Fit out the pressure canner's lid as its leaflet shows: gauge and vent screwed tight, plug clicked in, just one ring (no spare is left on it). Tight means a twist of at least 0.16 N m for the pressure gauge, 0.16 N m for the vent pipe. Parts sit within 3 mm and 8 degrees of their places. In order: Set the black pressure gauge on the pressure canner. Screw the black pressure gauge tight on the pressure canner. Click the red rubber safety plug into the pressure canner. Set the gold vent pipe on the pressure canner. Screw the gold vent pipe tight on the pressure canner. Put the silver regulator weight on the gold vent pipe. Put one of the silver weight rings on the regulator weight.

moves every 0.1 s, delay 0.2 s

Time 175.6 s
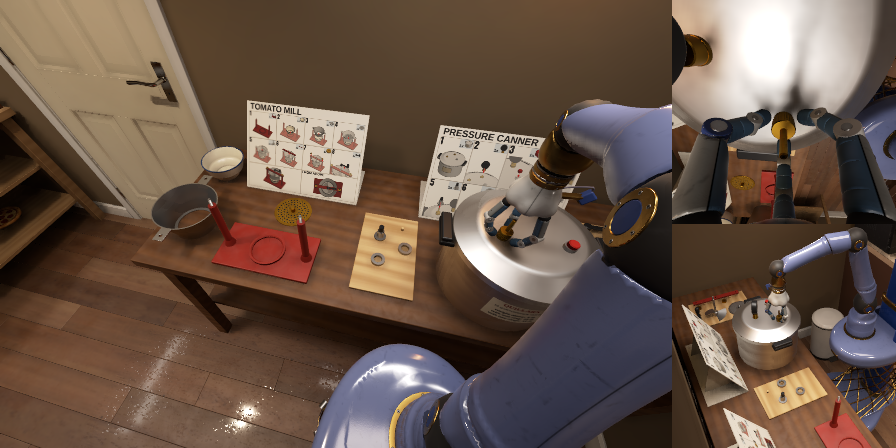C551 R593619343500600498438498422034t500475647i522513647m478512647e555533274

Rt500506500i495497500m506497500
Rt500500499i495497499m506497499
R500500500t500503499i498498499m502499499
Rt500508497i492496496m507496496
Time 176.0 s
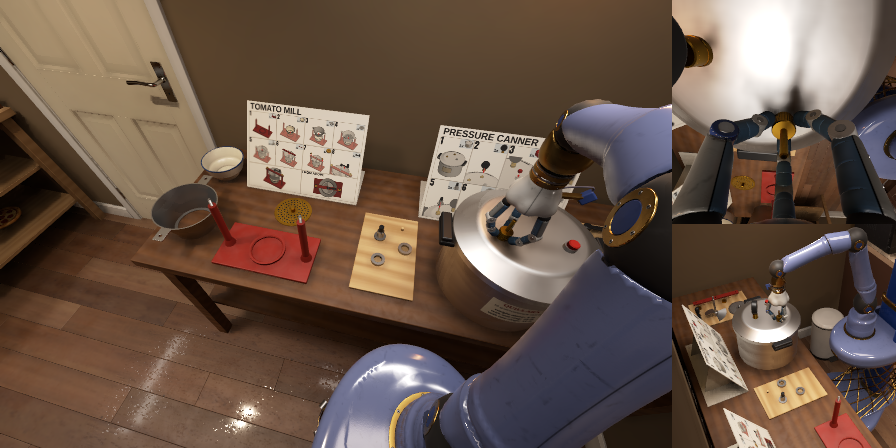C551 R594619343500600498438499422025t500479647i517510647m483510648e556533274

Rt500513495i487493493m513493493
Rt500514494i484491491m516491491
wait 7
R500499500500505500500
R500499500500510500500
R500499500500516500500
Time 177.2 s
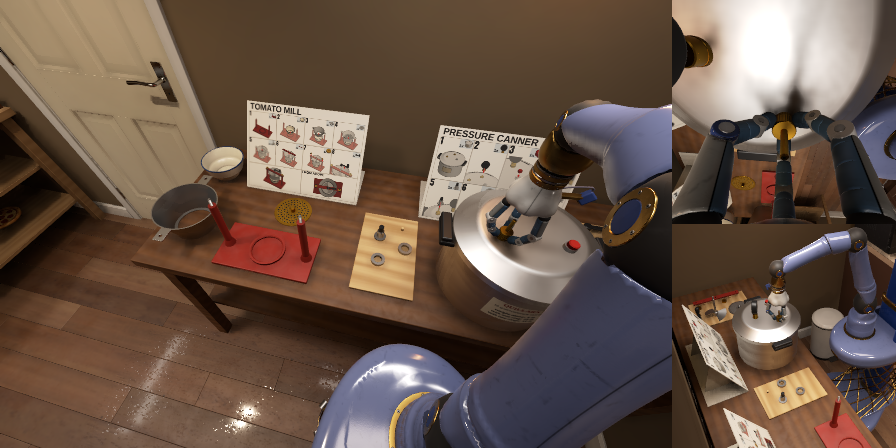C551 R594619343500600498437499422022t500482647i517510646m483509646e556533274

R500499500500521500500
R499499500500522500500
R499499500500523500500
R500499499500523500500
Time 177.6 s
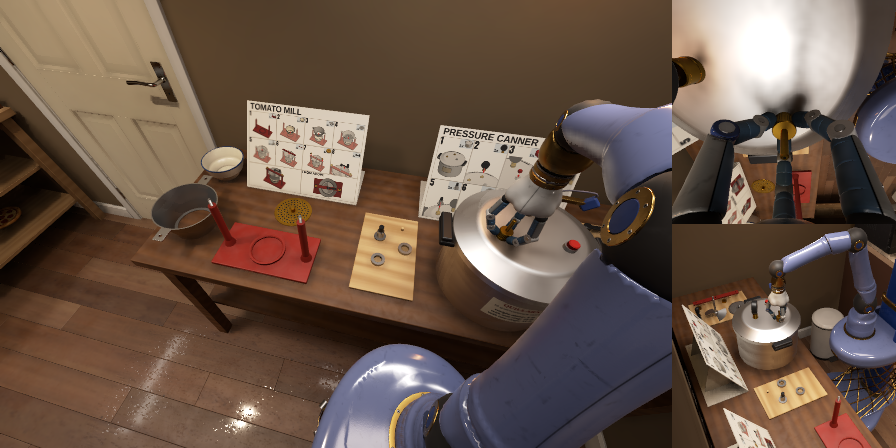C551 R593619342500600498419499441022t500482647i517509647m484510646e555533274

R500499499500523500500
R500499500500523500500
R500499500500523501500
R500498500500523501500
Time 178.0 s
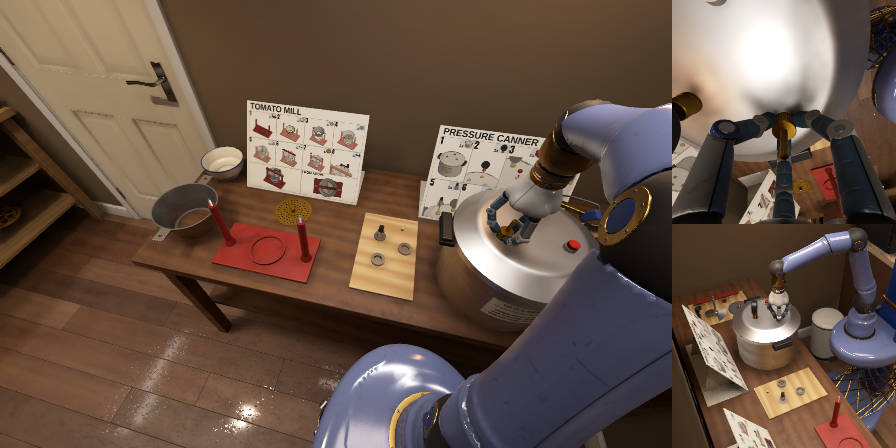C551 R593619342499600498404499473022t500482647i517509646m484510646e555533275

R500498499500523500500
R499499499500522500500
R499499500500522500500
R499499500500523500500
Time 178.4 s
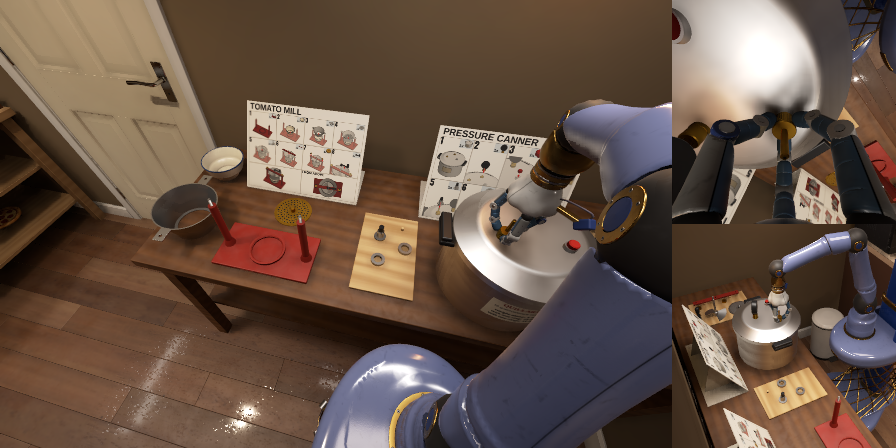C551 R593619341498600499400498507022t500482647i517509646m484510646e555533275

R499499500500523500500i484493492m514490492
R500499500500523500500
R500499500500523500500
R499499501500523500500
